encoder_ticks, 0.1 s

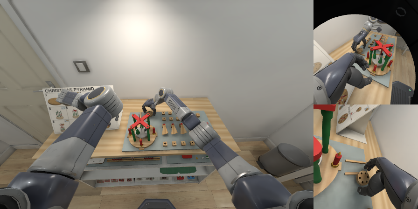R joints -7 66 -40 31 59 -62 -41, 658 58 51, 0 -1 -100, 48 88 0, 62, tips 15 8 124, 24 86 125, 6 86 125, -10 40 66, -21 39 60. L joints -3 92 108 64 -69 -115 -87, 497 256 152, -43 -44 -79, -72 70 0, 28, tips 15 -25 125, 24 -69 125, 7 -68 126, -10 -40 66, -22 -39 60. Torso joints 632. Base. Camera 119 2 620, 74 0 -67, 1 -100 0
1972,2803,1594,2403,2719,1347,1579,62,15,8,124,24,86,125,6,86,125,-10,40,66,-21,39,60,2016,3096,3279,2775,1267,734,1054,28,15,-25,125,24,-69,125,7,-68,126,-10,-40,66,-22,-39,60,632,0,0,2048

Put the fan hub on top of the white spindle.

1971,2798,1598,2399,2723,1354,1571,59,15,10,124,24,85,125,6,84,125,-10,40,66,-21,38,60,2015,3097,3279,2775,1267,734,1054,28,15,-25,125,24,-69,125,7,-68,126,-10,-40,66,-21,-39,59,632,0,0,2048
